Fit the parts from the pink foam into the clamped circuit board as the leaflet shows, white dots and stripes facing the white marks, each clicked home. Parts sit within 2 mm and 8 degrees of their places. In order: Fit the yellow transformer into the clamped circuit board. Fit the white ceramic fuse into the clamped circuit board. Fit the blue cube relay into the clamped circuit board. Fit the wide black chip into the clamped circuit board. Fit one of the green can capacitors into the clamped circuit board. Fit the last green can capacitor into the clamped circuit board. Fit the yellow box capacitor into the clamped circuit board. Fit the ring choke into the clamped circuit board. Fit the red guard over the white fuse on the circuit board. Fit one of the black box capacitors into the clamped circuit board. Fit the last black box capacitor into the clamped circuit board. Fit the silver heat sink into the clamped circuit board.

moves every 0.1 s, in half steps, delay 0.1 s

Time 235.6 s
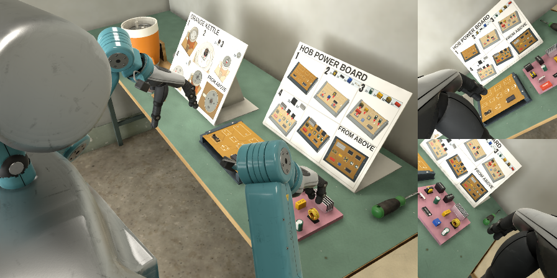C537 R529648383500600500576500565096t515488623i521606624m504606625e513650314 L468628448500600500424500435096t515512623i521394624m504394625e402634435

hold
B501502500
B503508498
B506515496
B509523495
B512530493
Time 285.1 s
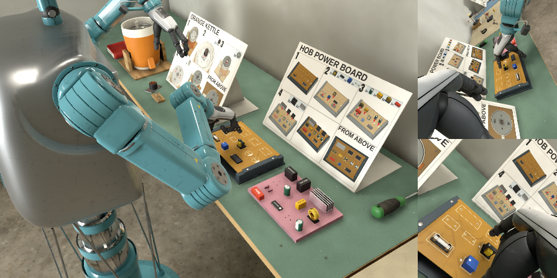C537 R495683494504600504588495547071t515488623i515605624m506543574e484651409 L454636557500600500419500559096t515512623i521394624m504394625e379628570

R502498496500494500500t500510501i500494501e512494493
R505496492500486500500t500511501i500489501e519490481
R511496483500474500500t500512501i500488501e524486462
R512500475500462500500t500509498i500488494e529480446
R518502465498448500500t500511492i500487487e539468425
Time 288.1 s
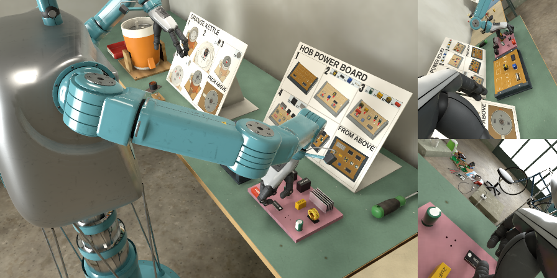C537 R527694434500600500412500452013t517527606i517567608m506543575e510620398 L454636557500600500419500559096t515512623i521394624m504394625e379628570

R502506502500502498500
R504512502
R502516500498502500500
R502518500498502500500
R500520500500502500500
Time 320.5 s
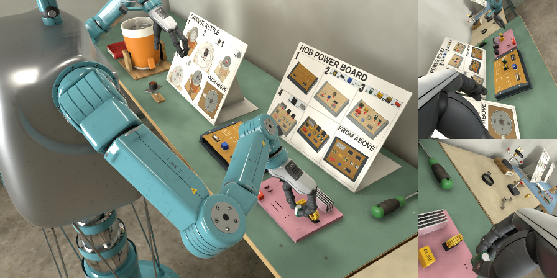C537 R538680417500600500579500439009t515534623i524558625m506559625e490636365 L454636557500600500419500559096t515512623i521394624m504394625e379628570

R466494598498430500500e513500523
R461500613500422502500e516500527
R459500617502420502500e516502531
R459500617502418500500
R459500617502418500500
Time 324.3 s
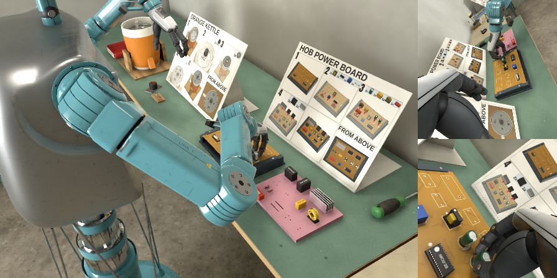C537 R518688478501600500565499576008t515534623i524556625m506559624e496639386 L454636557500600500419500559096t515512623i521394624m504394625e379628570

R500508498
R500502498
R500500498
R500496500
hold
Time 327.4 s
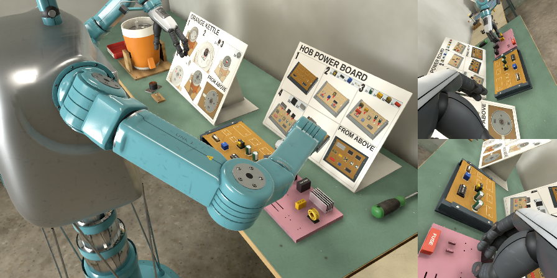C537 R536681445501600499484501599018t515531624i524564625m506563625e502618366 L454636557500600500419500559096t515512623i521394624m504394625e379628570

R538524433500444500500
R525528458500464500500
R511526479500482500500
R503516492
hold
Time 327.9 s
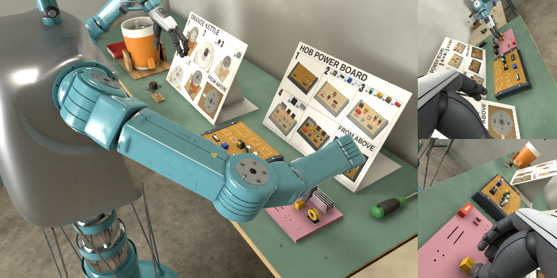C537 R543687432500600501452499588020t515530624i523564625m506564625e504620372 L454636557500600500419500559096t515512623i521394624m504394625e379628570

R500502500498500500500
hold
hold
R502506502500502500500
R502512502
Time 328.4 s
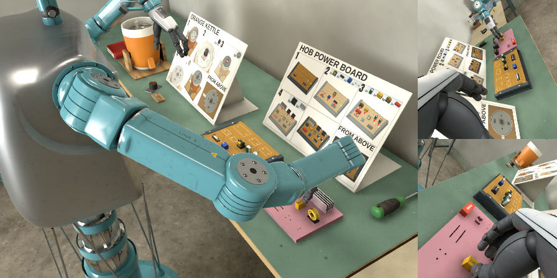C537 R543687432500600500452500587020t515530624i523564625m506564625e504620372 L454636557500600500419500559096t515512623i521394624m504394625e379628570

R502518502498504500500
R502522500
R500522500
R500520500
R500514500
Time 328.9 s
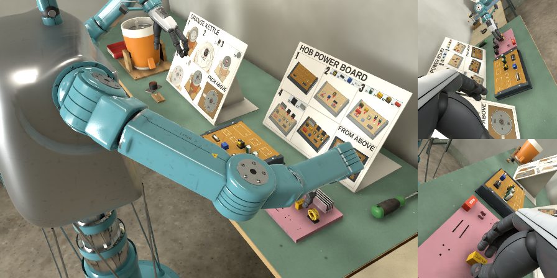C537 R544692432500600499453500588020t515530624i523564625m506564625e504622374 L454636557500600500419500559096t515512623i521394624m504394625e379628570

R500510500
hold
hold
Rt500503500i500498500m500498500
Rt500505500i500496500m500496500
Ri500496500m500496500
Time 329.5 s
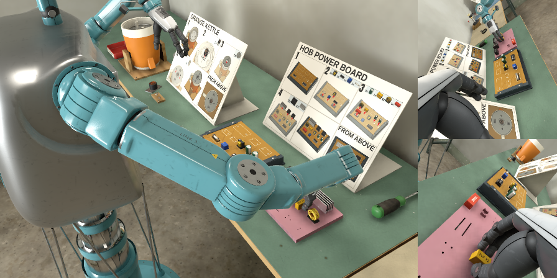C537 R544694432500600499453501588019t515530624i523564625m506564625e503623375 L454636557500600500419500559096t515512623i521394624m504394625e379628570

Rt500504500i500496500m500495500
Rt500504500i500496500m500495500
Rt500499500i500495500m500501500
Rt500505498i500498499m500498499
Rt501514495i499495498m500494497
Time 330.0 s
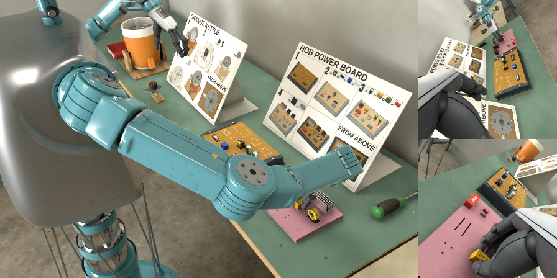C537 R544694432500600499453501588010t515533625i524559626m506559626e503623375 L454636557500600500419500559096t515512623i521394624m504394625e379628570

Rt502523491i498492496m499490495
Rt502523491i498490496m499489495
hold
hold
R500488500
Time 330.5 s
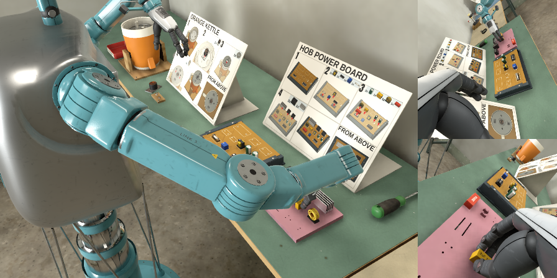C537 R544694432500600499453501588007t515536624i523559625m506559625e503623375 L454636557500600500419500559096t515512623i521394624m504394625e379628570

R500472500
R498444504500504500500
R493426512500508500500e504464468
R482436531500520500500
R469460552502532500500
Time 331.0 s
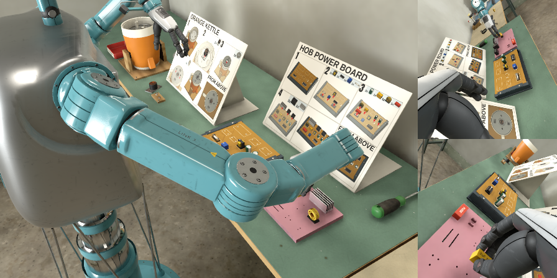C537 R543682434500600499457501590007t515536624i523559625m506559625e504619371 L454636557500600500419500559096t515512623i521394624m504394625e379628570

R457484575500546500500
R446496592500558500500
R440500600502562502500
R440498600502560502500
R442498600502560500500
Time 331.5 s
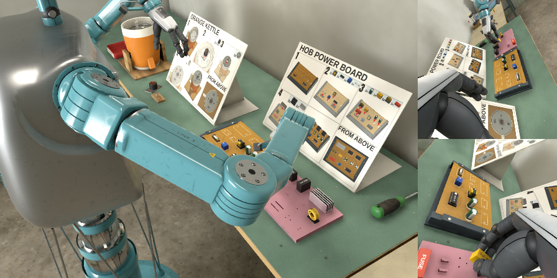C537 R530679456500600499503501600007t515536624i523559625m506559625e503618368 L454636557500600500419500559096t515512623i521394624m504394625e379628570

R442498602502562500500
R440500604502564500500
R439500608502570500500
R439500610502572498500
R441500606500570498500
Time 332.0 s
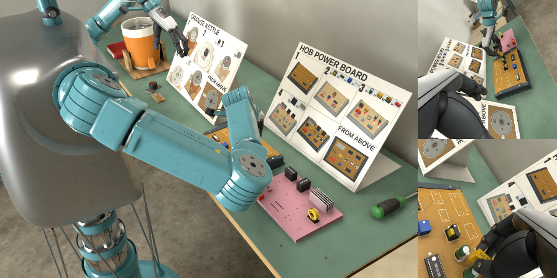C537 R514678484499600500557501582007t515536624i523559625m506559625e503630387 L454636557500600500419500559096t515512623i521394624m504394625e379628570

R446502594500560498500
R457506575500548498500
R469516552500534500500
R484530529500520500500
R493536512
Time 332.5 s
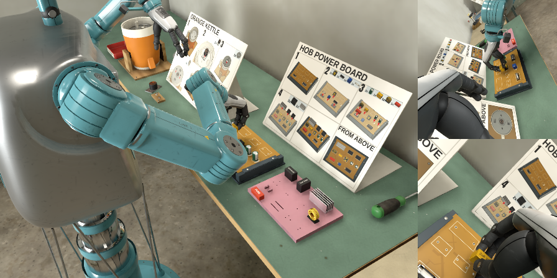C537 R503680504500600501587500550007t515536624i523559625m506559625e494640418 L454636557500600500419500559096t515512623i521394624m504394625e379628570

R498530504500502500500
R500522502500502500500
hold
hold
hold
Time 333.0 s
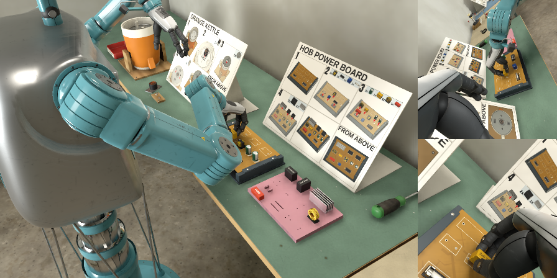C537 R503686505500600500588500548007t515536624i523559625m506559625e491643420 L454636557500600500419500559096t515512623i521394624m504394625e379628570

R500500500
hold
R500502500500498496500t503521492i498489496
R498504500501498490500
R498506500
R500508500502500496500
R500506500500500498500
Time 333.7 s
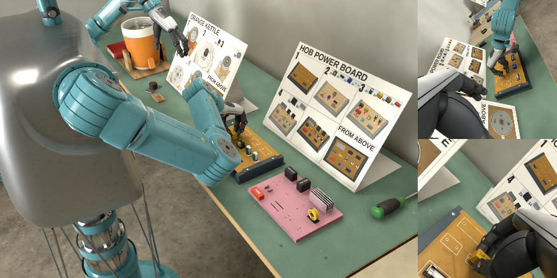C537 R503687505505600501587495548007t516536624i523559625m506558625e490643420 L454636557500600500419500559096t515512623i521394624m504394625e379628570

R500506500
hold
hold
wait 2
R500502498500502500500
R502502498
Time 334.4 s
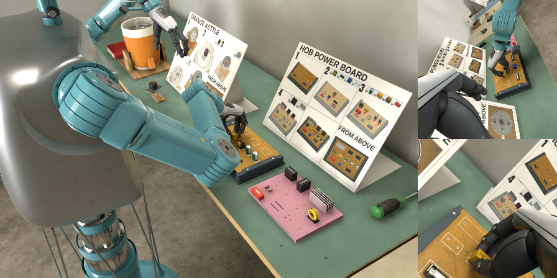C537 R503688505505600501587495548007t516536624i523559625m506559625e490644420 L454636557500600500419500559096t515512623i521394624m504394625e379628570

hold
hold
hold
R502502498498502500500
hold
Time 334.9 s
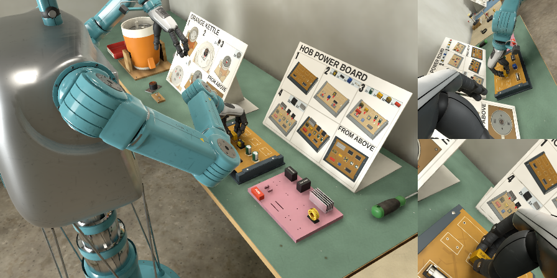C537 R503688505505600501588495548007t516536624i523559625m506559625e490644420 L454636557500600500419500559096t515512623i521394624m504394625e379628570

hold
hold
R502504500500502500500
R502506500498502498500
R500508500
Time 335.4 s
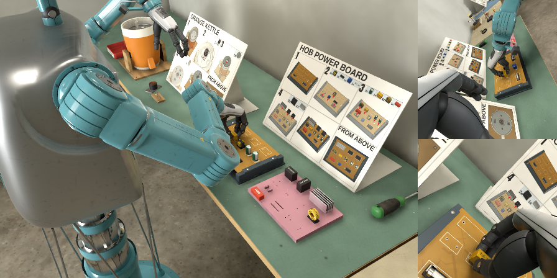C537 R503688505505600500588495547007t515536624i523558625m507559625e490644420 L454636557500600500419500559096t515512623i521394624m504394625e379628570

R500512500496502498500
R500514500
R502516498
R502516498
R502514498
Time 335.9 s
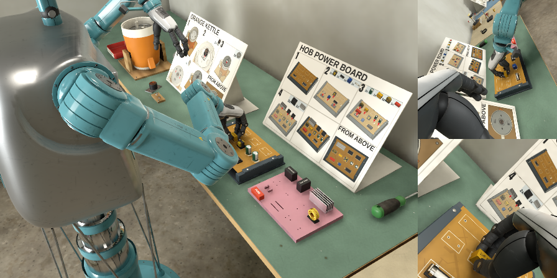C537 R503689505507600499589495546007t515536624i523558625m506559625e489644421 L454636557500600500419500559096t515512623i521394624m504394625e379628570

hold
hold
R502508498
R502504498
R502500500
R500498500
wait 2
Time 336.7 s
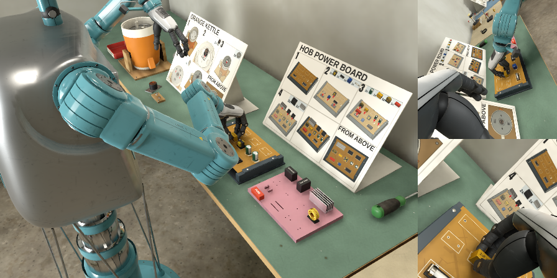C537 R503689505506600498589495546007t515536624i523558625m507559625e489644421 L454636557500600500419500559096t515512623i521394624m504394625e379628570

Rt501511496i499495498m499494497
Rt501500500i500499500m500499500
Rt500499500i500501500m500501500
Rt500499500i500502500m500502500
Rt500499500i500502500m500502500
Rt500498500i500503500m500503500
Rt500498500i500502500
Ri500501500
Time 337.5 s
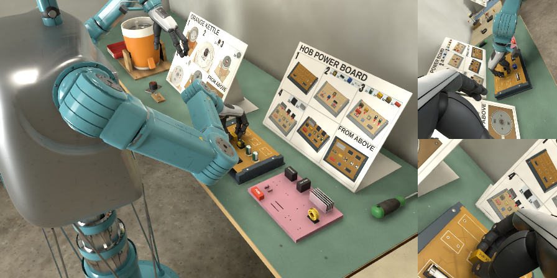C537 R503689505507600498589495546014t515532624i523562625m506562626e489644421 L454636557500600500419500559096t515512623i521394624m504394625e379628570

R500500500t500498500i500501500
hold
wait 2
R500486498t500498500i500502500m500502500e508490499
R502472496
R509462487
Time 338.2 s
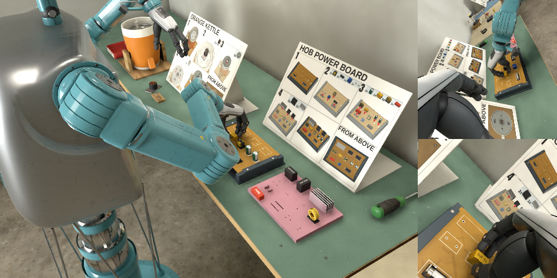C537 R503687505507600498589495546020t515529624i523564625m506564626e489643421 L454636557500600500419500559096t515512623i521394624m504394625e379628570

R516464473500500502500
R529476452
R540492431
R552500409500500502500e530490402
R561502392500498504500e529482384
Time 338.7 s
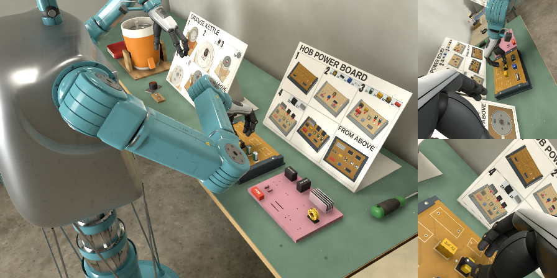C537 R510681493506600499589496546022t515528624i523565625m506565626e494641412 L454636557500600500419500559096t515512623i521394624m504394625e379628570

R569500381e522474374
R568500377500500502500e512466373
R568502379500500502500e504456377
R568502379500500504500
R567502380
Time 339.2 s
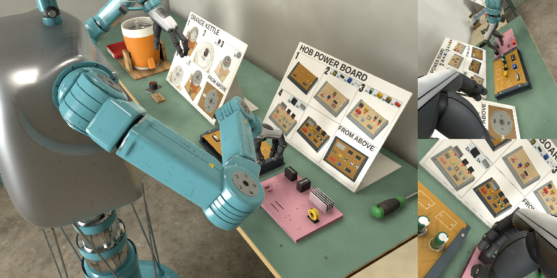C537 R528681461503600499588497547022t515528624i523565625m506565626e499634379 L454636557500600500419500559096t515512623i521394624m504394625e379628570

R568500379500498502500
R567500382500498502500
R563500390500500502500
R552508407500500502500
R541512427500500502500
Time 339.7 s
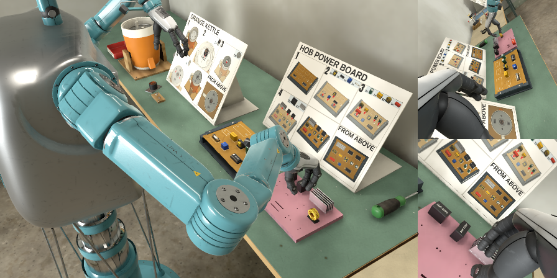C537 R544681431501600500588499548022t515528624i523565625m506565626e494619355 L454636557500600500419500559096t515512623i521394624m504394625e379628570

R527516450
R516514471
R507508486
hold
hold
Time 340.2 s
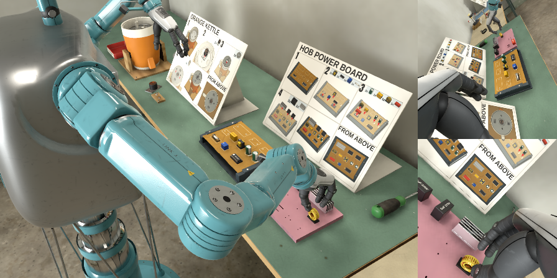C537 R549684421500600500588500548022t515528624i523565625m506565626e492615350 L454636557500600500419500559096t515512623i521394624m504394625e379628570

hold
R498508502
R498516502
R498524502
R498526500
R498526500e502506506
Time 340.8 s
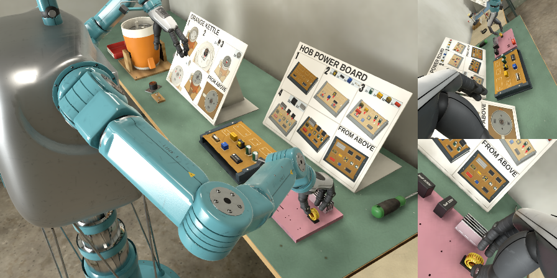C537 R549688421500600499588500548022t515528624i523565625m506565626e492616350 L454636557500600500419500559096t515512623i521394624m504394625e379628570

R500522502
R500516502
R500512500500500502500
R500508500
R500504500m500501500
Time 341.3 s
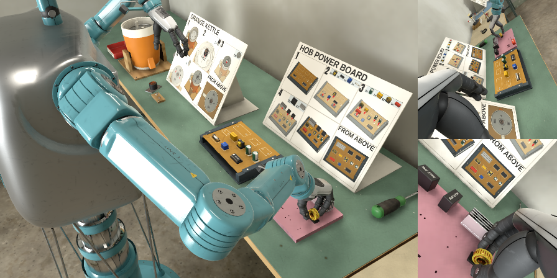C537 R549692421500600500588500548021t515528624i523565625m506564625e492618352 L454636557500600500419500559096t515512623i521394624m504394625e379628570

hold
R500500500500500500500t500503500i500498500m500498500
Rt500504500i500496500m500496500
Rt500504500m500495500
Rt500504500i500496500m500495500
Rt500504500i500496500m500495500
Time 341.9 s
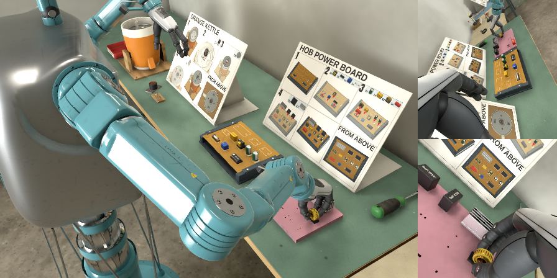C537 R549693421500600500588500548014t515532624i523562625m506561625e492618352 L454636557500600500419500559096t515512623i521394624m504394625e379628570

Ri500496500m500501500
Rt500504500i500495500m500502500
Rt500499500i500497500
Rt501504499i500498499m500496499
Rt501510497i499495498m500492498
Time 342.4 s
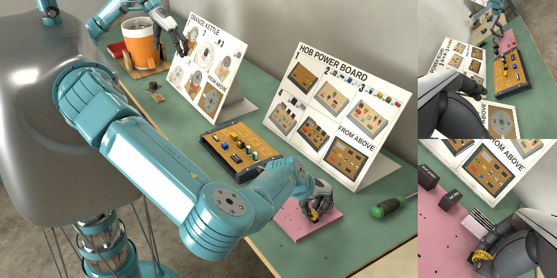C537 R549693421500600500588500548008t515535624i524558626m506560625e492618352 L454636557500600500419500559096t515512623i521394624m504394625e379628570

R500502500t502515495i499494497m499491497
Ri499493497
Ri498492497m499491496
Ri498491497
hold
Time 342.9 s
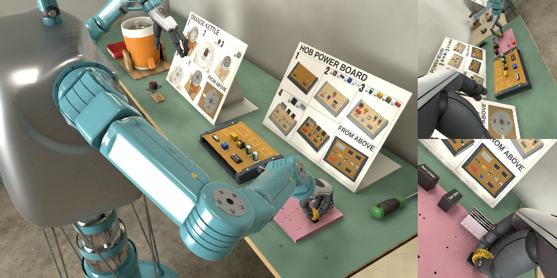C537 R549693421500600500588500548003t515539623i524557625m506557625e492618352 L455636557500600500419500559096t515512623i521394624m504394625e379628570

hold
R498490498
R496474500
R494444504
R493422512
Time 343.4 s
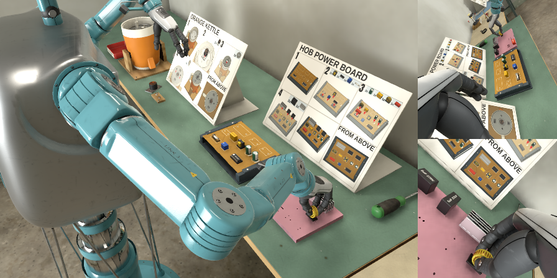C537 R549689422500600500588500548002t515539623i523557625m506556625e492617351 L455636557500600500419500559096t515512623i521394624m504394625e379628570

R484434531
R475460548
R464482566
R453494583
R442500600
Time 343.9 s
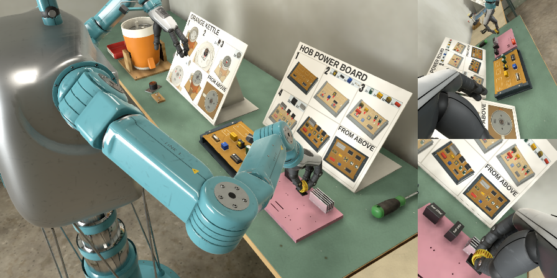C537 R542677433500600500588500548002t515539623i523557625m506556625e494616353 L454636557500600500419500559096t515512623i521394624m504394625e379628570

R437500612e525552581
R435500618e524552595
R433500618e519552605
R431500617e509550612
R433498618e503542616
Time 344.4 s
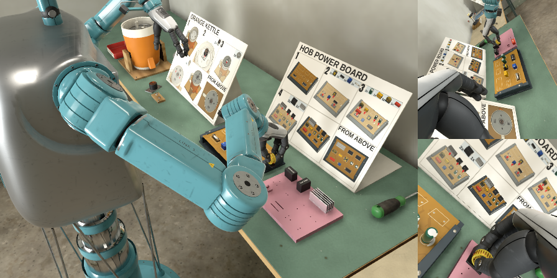C537 R526677463500600500588500548002t515539623i523557625m506556625e500630375 L454636557500600500419500559096t515512623i521394624m504394625e379628570

R433498618e496534623
R433500620t500510497e488528625
R433500618502500498500e478520624
R435500614e471510618
R442500602
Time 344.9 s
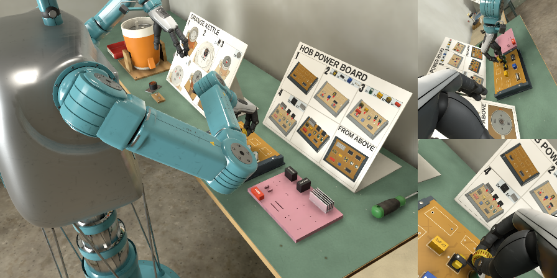C537 R509677495500600500588500547002t515539623i523556625m506556625e498638407 L454636557500600500419500559096t515512623i521394624m504394625e379628570

R451500587
R462506567
R471512550
R482524531
R491532517
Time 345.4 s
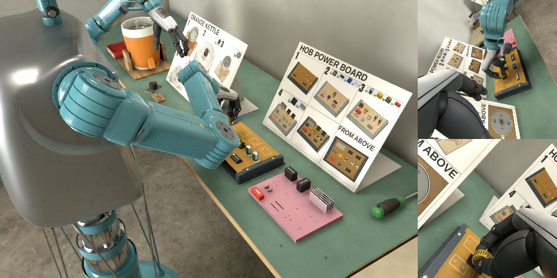C537 R498679514501600500588499547002t515539623i523556625m506556625e490639429 L454636557500600500419500559096t515512623i521394624m504394625e379628570

R496530506
R498524500
R498512500500498500500
R500504500
hold
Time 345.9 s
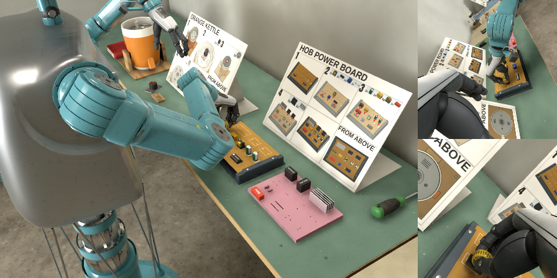C537 R497685515501600500588499548002t515539623i523556625m506556625e487641430 L454636557500600500419500559096t515512623i521394624m504394625e379628570

hold
R500502500505496492500
R500504500511494485500
R500506500509494487500e505504486
R500504502505496492500
hold
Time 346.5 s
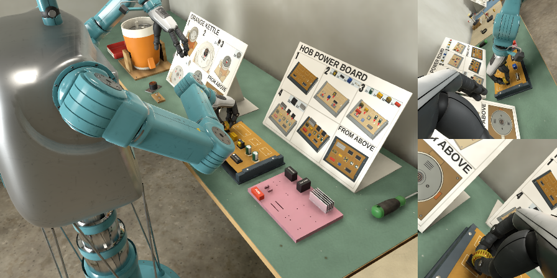C537 R497686515508600505586491551002t515539623i523556625m506556625e487642428 L454636557500600500419500559096t515512623i521394624m504394625e379628570

hold
hold
R502502498502500498500
hold
R500504498
